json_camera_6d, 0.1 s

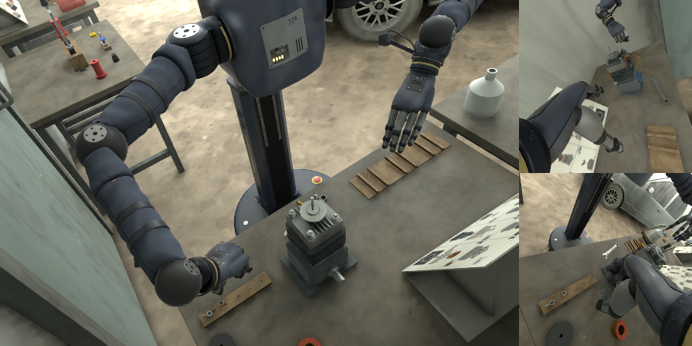R -64 218 816, 17 65 74, 43 -73 54, 11, tips 17 28 106, 17 66 108, 7 44 74, -10 41 66, -21 40 59. L 316 -96 894, 2 75 66, 52 -57 64, 96, tips 15 14 122, 21 -109 123, 4 -109 124, -13 -109 121, -28 -107 100. Base. Camera 894, -16 -66 -74
{"right": {"position": [-0.064, 0.218, 0.816], "rotation": [-0.889, -0.227, 0.397, 0.426, -0.727, 0.539], "gripper": 0.011, "thumb": [0.017, 0.028, 0.106], "index": [0.017, 0.066, 0.108], "middle": [0.007, 0.044, 0.074], "ring": [-0.010, 0.041, 0.066], "little": [-0.021, 0.040, 0.059]}, "left": {"position": [0.316, -0.096, 0.894], "rotation": [-0.855, -0.328, 0.401, 0.517, -0.569, 0.639], "gripper": 0.096, "thumb": [0.015, 0.014, 0.122], "index": [0.021, -0.109, 0.123], "middle": [0.004, -0.109, 0.124], "ring": [-0.013, -0.109, 0.121], "little": [-0.028, -0.107, 0.100]}, "base": [0.000, 0.000, 0.000]}

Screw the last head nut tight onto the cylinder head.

{"right": {"position": [-0.075, 0.240, 0.843], "rotation": [-0.945, -0.119, 0.303, 0.283, -0.762, 0.582], "gripper": 0.012, "thumb": [0.017, 0.028, 0.107], "index": [0.017, 0.066, 0.108], "middle": [0.007, 0.044, 0.074], "ring": [-0.010, 0.041, 0.066], "little": [-0.021, 0.040, 0.059]}, "left": {"position": [0.316, -0.096, 0.894], "rotation": [-0.855, -0.328, 0.401, 0.518, -0.569, 0.639], "gripper": 0.096, "thumb": [0.015, 0.015, 0.122], "index": [0.021, -0.108, 0.123], "middle": [0.004, -0.109, 0.124], "ring": [-0.013, -0.110, 0.121], "little": [-0.028, -0.107, 0.099]}, "base": [0.000, 0.000, 0.000]}
